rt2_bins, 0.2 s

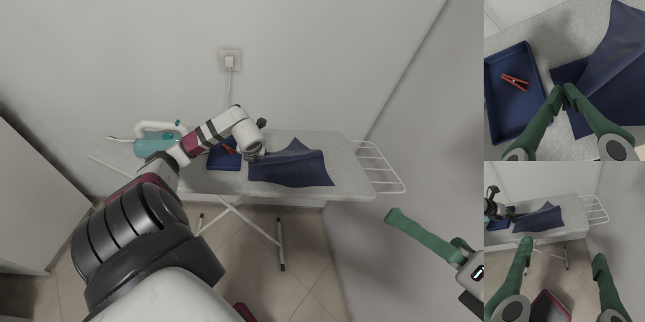R 412 -41 1096, 61 57 -55, 48 -82 -31, 100. L 464 403 934, 47 34 -81, 60 -80 1, 1. Camera 104 61 1386, 47 53 -70, 75 -66 0

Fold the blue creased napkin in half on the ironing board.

0 128 128 128 128 128 128 0 122 124 117 127 129 128 255
